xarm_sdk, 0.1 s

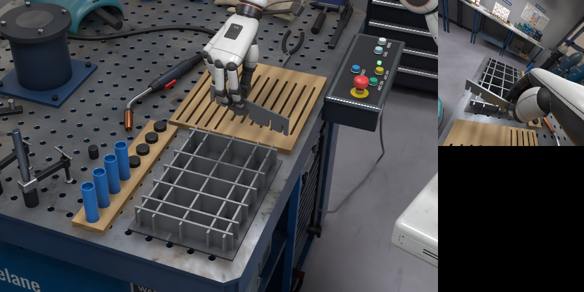R 634 152 155, -11 5 -99, -2 100 5, 0, tips 21 56 176, 33 76 178, 8 76 178, -15 61 80, -31 59 72. Base. Camera -189 1246 1129, 49 -60 -63, -78 -63 0
arm.set_servo_cartesian([633.9, 152.1, 155.4, 177.2, -6.3, -178.4])
arm.set_gripper_position(0)
arm.move_thumb(20.9, 56.3, 176.3)
arm.move_index(33.4, 76.4, 177.7)
arm.move_middle(7.7, 76.3, 177.6)
arm.move_ring(-14.6, 60.7, 79.6)
arm.move_little(-31.2, 59.5, 72.2)
base.move(0.0, 0.0, 0.0)

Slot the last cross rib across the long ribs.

arm.set_servo_cartesian([637.5, 179.8, 155.4, 176.4, -7.5, -169.3])
arm.set_gripper_position(2)
arm.move_thumb(24.5, 85.6, 163.6)
arm.move_index(29.9, 60.6, 170.8)
arm.move_middle(7.3, 61.8, 170.2)
arm.move_ring(-14.1, 60.4, 79.1)
arm.move_little(-30.6, 59.5, 72.2)
base.move(-0.2, -0.1, 0.0)
